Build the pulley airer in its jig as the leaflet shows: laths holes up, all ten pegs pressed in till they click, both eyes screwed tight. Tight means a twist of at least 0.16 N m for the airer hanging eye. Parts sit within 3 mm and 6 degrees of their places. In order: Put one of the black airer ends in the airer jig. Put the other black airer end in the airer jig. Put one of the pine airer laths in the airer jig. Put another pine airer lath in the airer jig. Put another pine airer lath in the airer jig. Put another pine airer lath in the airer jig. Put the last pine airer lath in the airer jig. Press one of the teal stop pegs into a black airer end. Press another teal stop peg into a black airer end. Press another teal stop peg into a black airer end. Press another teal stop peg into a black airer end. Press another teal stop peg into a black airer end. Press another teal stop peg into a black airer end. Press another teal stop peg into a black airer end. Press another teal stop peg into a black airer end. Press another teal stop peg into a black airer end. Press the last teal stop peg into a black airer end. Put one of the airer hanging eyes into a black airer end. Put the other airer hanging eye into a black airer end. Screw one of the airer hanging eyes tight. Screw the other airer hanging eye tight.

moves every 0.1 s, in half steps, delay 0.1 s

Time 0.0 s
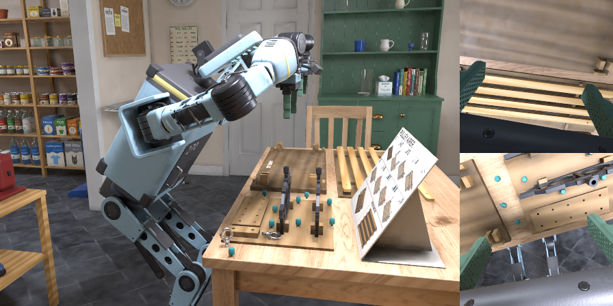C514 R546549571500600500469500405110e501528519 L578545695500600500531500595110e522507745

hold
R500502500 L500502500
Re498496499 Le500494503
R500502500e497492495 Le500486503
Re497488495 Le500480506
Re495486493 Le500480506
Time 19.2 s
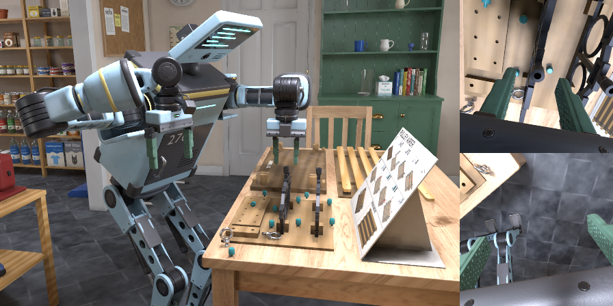C514 R462565492500600500440500420110e388533488 L539580543500600500597500477046e557539617

L503546500
L503556500
L502550501
L500530503
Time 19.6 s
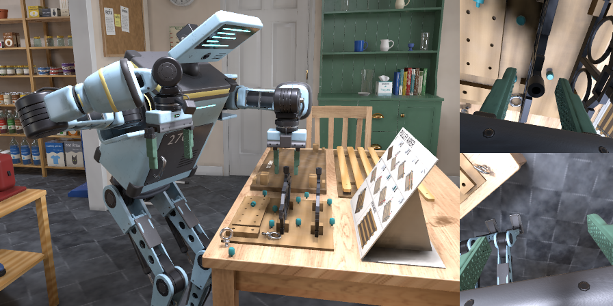C514 R462565492500600500440500420110e388533488 L539591543500600500597500477046e558545617

L500508500
hold
L500500500500500500460
L500500500500500500460
L500500500499500502460
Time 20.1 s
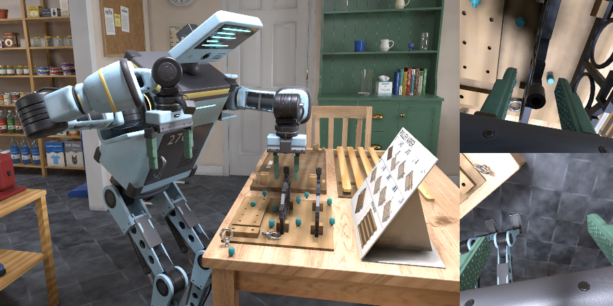C514 R462565492500600500440500420110e388533488 L540592543500600500597500477030e558545618

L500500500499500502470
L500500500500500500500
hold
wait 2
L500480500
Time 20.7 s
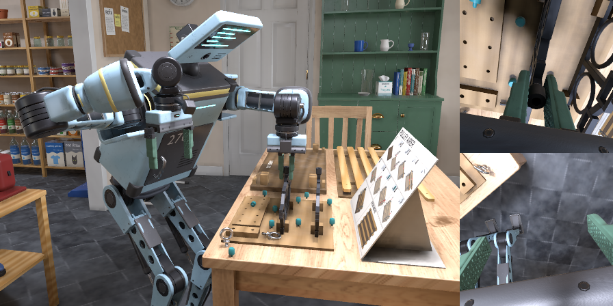C514 R462565492500600500440500420110e388533488 L539592543500600500597500477017e558546618

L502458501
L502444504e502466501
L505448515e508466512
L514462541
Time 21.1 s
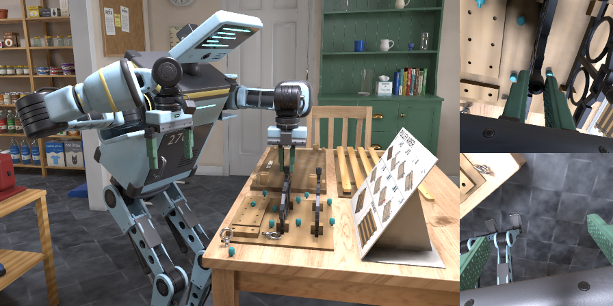C514 R462565492500600500440500420110e388533488 L540583544500600500597500477018e559540619

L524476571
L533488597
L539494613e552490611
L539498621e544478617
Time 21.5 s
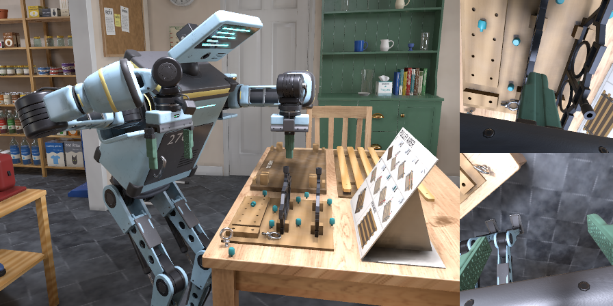C514 R462565492500600500440500420110e388533488 L546578561500600499597500477000e569538637

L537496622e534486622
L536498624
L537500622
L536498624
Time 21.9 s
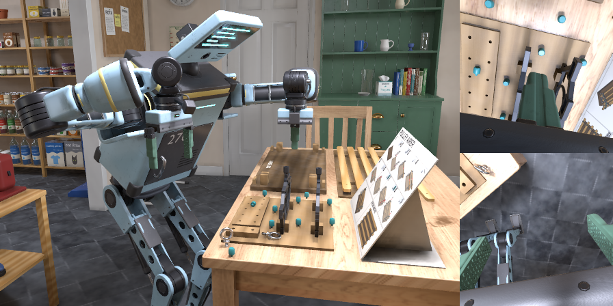C514 R462565492500600500440500420110e388533488 L554578587500600499597499477000e574538664

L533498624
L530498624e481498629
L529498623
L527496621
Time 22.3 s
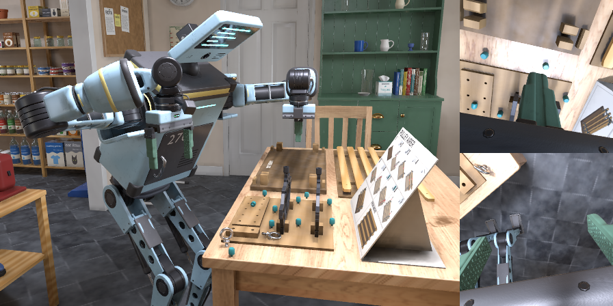C514 R462565492500600500440500420110e388533488 L561577614500600499597500477000e571538693

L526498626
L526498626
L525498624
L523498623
